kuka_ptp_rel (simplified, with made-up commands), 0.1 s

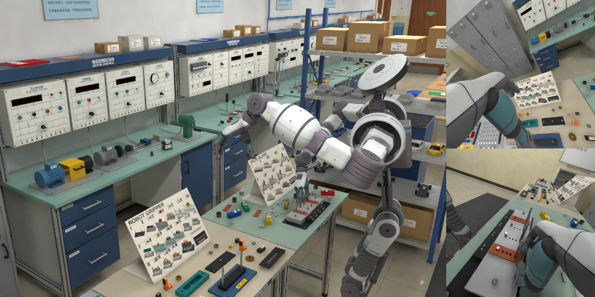R joints 83 60 -116 118 97 -30 -31, 384 -154 34, -27 3 -96, 23 97 -3, 11, tips 24 35 134, 26 77 135, 9 55 79. L joints 34 94 0 105 89 -80 23, 537 595 563, -5 -3 -100, -99 -13 5, 119, tips 21 14 152, 30 -130 154, 6 -130 154. Torso joints 559. Base. Camera -56 2101 1169, 37 -86 -34, -92 -39 0

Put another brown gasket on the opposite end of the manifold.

R: PTP_REL {A1 -0.21, A2 -0.10, A3 -0.07, A4 -0.14, A5 0.12, A6 0.08, A7 -0.13}
R: GRIP(0.0)
L: PTP_REL {A1 0.12, A2 -1.10, A3 -1.55, A4 1.16, A5 -2.16, A6 0.02, A7 2.40}
SET_torso({t1 1.0})
